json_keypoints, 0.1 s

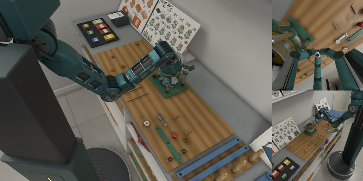R 326 -409 160, 0 0 -100, -79 61 -1, 13, tips 0 -15 152, 12 7 152, -13 7 152. Base. Camera -348 -338 864, 65 8 -76, 13 -99 0
{"arm": {"points": [325.6, -408.8, 279.6, 339.1, -419.2, 159.7, 313.2, -399.5, 159.5], "thumb": [0.0, -15.3, 152.0], "index": [12.0, 6.9, 151.8], "middle": [-12.6, 7.2, 151.6]}, "base": [0.0, 0.0, 0.000]}

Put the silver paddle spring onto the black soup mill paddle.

{"arm": {"points": [366.7, -412.2, 334.1, 374.9, -418.2, 214.1, 358.3, -407.2, 214.1], "thumb": [0.0, -9.8, 149.3], "index": [4.4, 2.5, 147.5], "middle": [-5.7, 2.9, 148.0]}, "base": [0.1, 0.0, 0.000]}
